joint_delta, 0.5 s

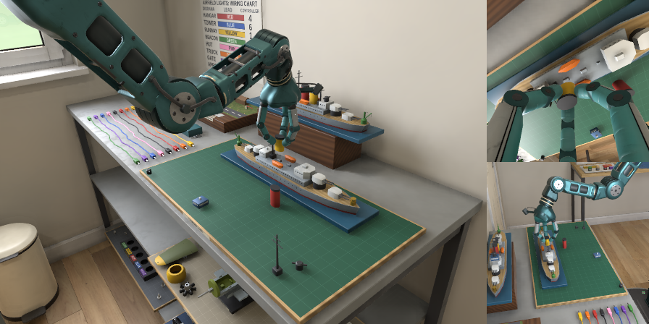R joints -9 30 78 15 -72 158, 594 112 127, -1 0 -100, -86 -52 1, 19, tips 0 -17 152, 16 9 152, -16 9 152. Torso joints 771. Base. Camera 57 -527 491, 49 74 -46, 82 -57 -5

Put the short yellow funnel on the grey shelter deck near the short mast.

R500488466505551484485t500504499i496498498m506497498 B500500500
